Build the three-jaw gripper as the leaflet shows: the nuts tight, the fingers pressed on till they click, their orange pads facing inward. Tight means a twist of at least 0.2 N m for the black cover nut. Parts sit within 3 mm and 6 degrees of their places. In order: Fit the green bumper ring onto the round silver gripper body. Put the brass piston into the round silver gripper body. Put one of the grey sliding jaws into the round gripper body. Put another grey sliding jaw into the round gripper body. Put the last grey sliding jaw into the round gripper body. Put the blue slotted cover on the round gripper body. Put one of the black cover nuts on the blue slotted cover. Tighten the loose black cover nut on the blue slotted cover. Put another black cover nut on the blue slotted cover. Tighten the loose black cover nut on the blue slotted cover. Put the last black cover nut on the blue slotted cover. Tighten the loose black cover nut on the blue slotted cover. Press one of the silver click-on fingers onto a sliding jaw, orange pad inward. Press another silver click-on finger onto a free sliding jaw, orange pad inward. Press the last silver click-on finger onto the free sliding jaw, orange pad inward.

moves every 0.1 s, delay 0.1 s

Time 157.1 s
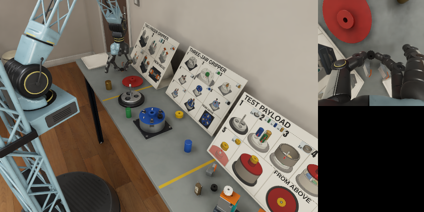C537 R443682587500600500400500495018t500478675i530595676m500520677r470595676e423525514

R515481468500524500500
R517484463500528500500e487481478
R518485461500529500500e487483479
R518488460499529500500
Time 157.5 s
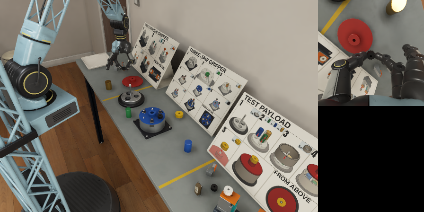C537 R448674575500600501403500526018t500478675i530595676m500520677r470595676e419517505

R520490458499529501500
R520490457499529501500
R519491457499529500500
R519492457499529500500
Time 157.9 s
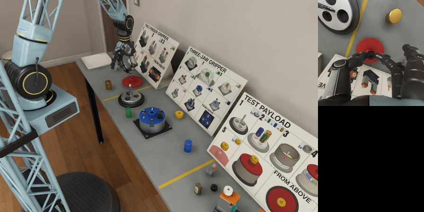C537 R456670558500600501423499563018t500478675i530595676m500520677r470595676e416511496

R520493457500528500500
R521493456500528500500
R520493456499529500500
R519494456499529500500
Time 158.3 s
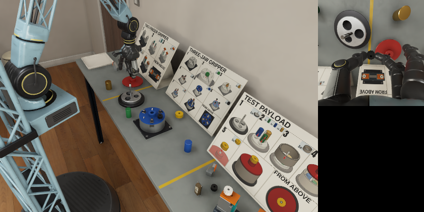C537 R465667540500600501455499589018t500478675i530595676m500520677r470595676e414507488

R521495456499529499500
R521496455499528500500
R520497456499528500500
R520498456499529500500
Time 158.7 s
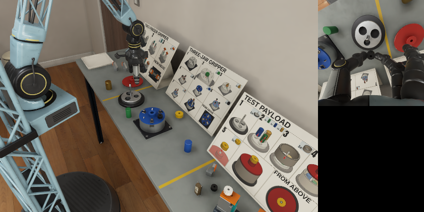C537 R473665522500600501495499600018t500478675i530595676m500520677r470595676e413505482

R520498456499529500500
R520499456499529500500
R520500457499528499500
R519502458499528499500
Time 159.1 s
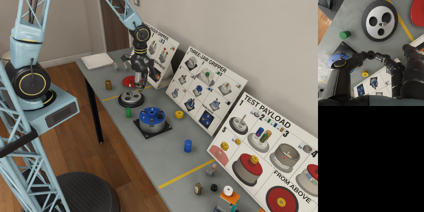C537 R481664504500600500536500593018t500478675i530595676m500520677r470595676e414504478

R519503459500528500500
R518507460500528500500e513505502
R517510462499526500500
R513512472499518499500
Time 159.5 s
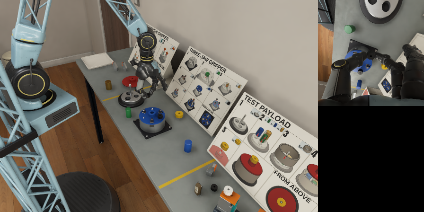C537 R489665487500600500570500571018t500478675i530595676m500520677r470595676e418505476

R508513482499509499500
R503509491
hold
R500500501500500500500
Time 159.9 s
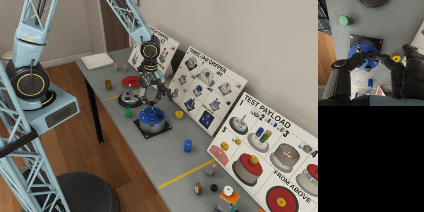C537 R493670478500600499582500558018t500478675i530595676m500520677r470595676e424508477

hold
hold
hold
hold
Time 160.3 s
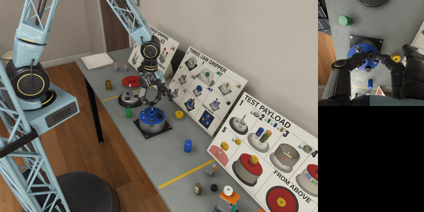C537 R493670478500600499582500558018t500478675i530595676m500520677r470595676e424508477

R501503499
R501506498501500500500
R501508498
R501507499
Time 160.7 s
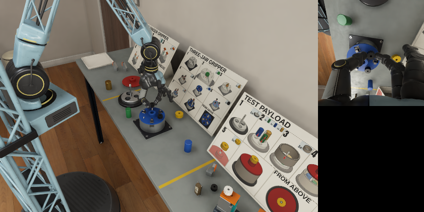C537 R494672478500600500582500558018t500478675i530595676m500520677r470595676e425509477

R500507500
R500506500
R500504500
hold
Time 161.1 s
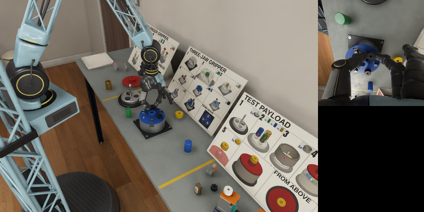C537 R494674478500600500582500558018t500478675i530595676m500519677r470595676e428510478

hold
R500501501500519500500
R500501501500537500500
R500501501500546500500
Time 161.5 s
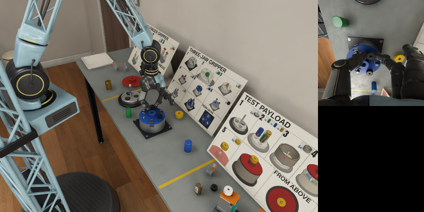C537 R494674478500600500590500543018t500478675i530595676m500519677r470595676e428510479

R500500500500547500500
R500501500500548500500
R500501501500544500500t500510496m500486495
R500500501500528500500t500503499m500495499
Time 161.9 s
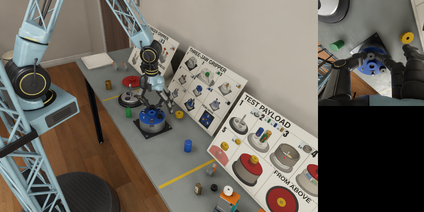C537 R494674478500600500598500478018t500478675i530595676m500519677r470595676e426512486

R500500500500511500500t500499500m500500501
Rm500500499
Rt500499500m500500499
R500500501t500499500m500501499
Rt500497500m500502500
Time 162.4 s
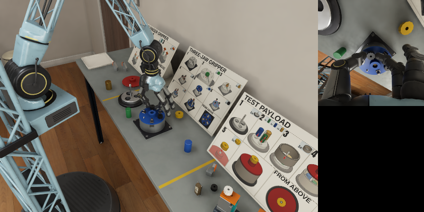C537 R494674478500600500593500462022t500476676i530595676m500521677r470595676e425513489

Rt500496500m500503500
Rt500497500m500502500
Ri500513493m500502500r500514493
Ri500517491m500502501r500517491
Ri500520488r500517490
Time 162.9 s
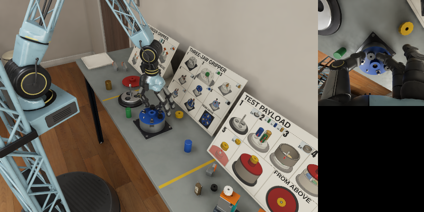C537 R494674478500600500593500462028t500472676i530597675m500524677r470598675e425513489

Ri500516489r500516489
Ri500512490r500513490
Ri500508493r500509493
R500499500t500501500m500498500r500504496
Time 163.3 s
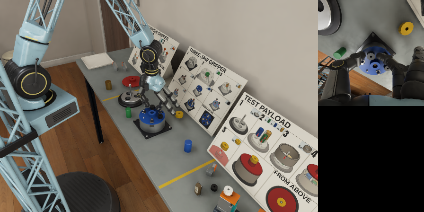C537 R494674478500600500593500462030t500472676i530620661m500526678r470621661e425513489

R500494499m500497499
R500489499500498500500t500506498i500497502m500491497r500499500
R500491499500487500500t500502500i500501499m500499500r500501499
R501496500500474500500t500504499i500500501m500495499r500499501
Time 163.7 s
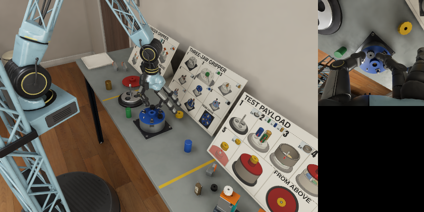C537 R494672478500600500593500463025t500474675i530623658m500522677r470623658e424511489

R501500500500460500500t500499501i500503498m500503502r500502499
R500500501500452500500t500499501
R499500500500449500500m500503501e504497483
R500500500500448500500
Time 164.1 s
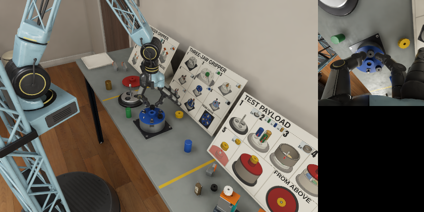C537 R494671478500600500599500514023t500475675i530625657m500522678r470625657e424510482

R500500501500448500500
R500499500500448500500
R500499500500448500500
R500500500500448500500
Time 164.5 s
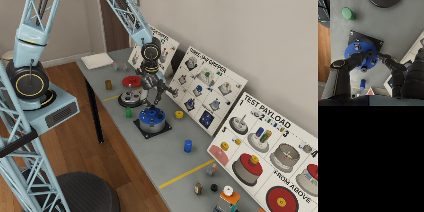C537 R494671478500600500563500578025t500474676i530625657m500523678r470625657e426508474

R500500500500448500500
R499500500500448500500
R499500500500448500500
R500500500500448500500
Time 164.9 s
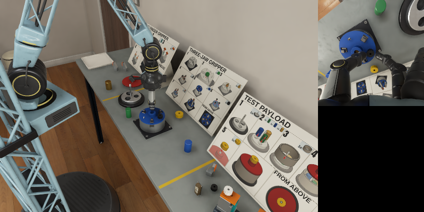C537 R494671478500600500492500600025t500474676i530625657m500523678r470625657e428508467

R500499500500448500500
R500499500500448500500e503500486
R500500500500451500500t500503500m500497500
R500502500500458500500t500505500m500495500
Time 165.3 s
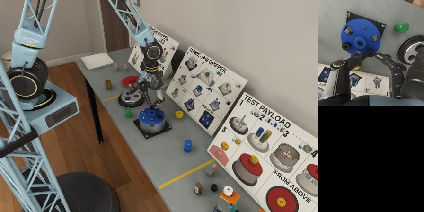C537 R494671478500600500433500574025t500474676i530625657m500523678r470625657e430507460

R500503500500470500500t500505500m500495500
R500503500500485500500t500505500m500495500
R500503500500501500500t500501499m500498499
R500502500500518500500t500504498i500498502m500493497r500498501
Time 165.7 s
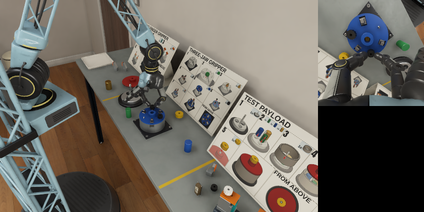C537 R494672478500600500404500528016t500479676i530625657m500519678r470625657e431508456

R500502500500533500500i500496503r500496503
R500501500500545500500i500495504r500495504
R500501500500552500500i500496503r500494505
R500501500500555500500i500493505r500494505
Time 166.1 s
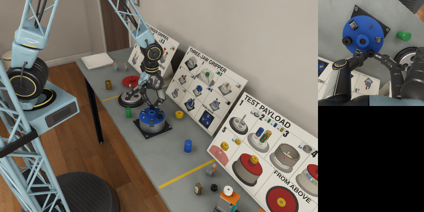C537 R494672478500600500422500563014t500480675i530621660m500518677r470621660e431508459

R500501500500555500500r500495504
R500501500500554500500
R500501500500554500500
R500501500500554500500
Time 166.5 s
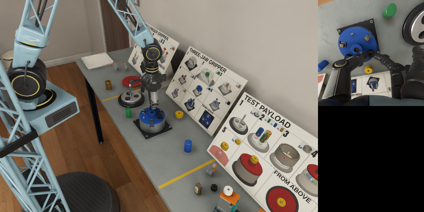C537 R494672478500600500488500599014t500479675i530615665m500517677r470615665e429508467

R499501500500555500500e496503523
R499501500500555500500
R500501501500554500500
R500501500500554500500
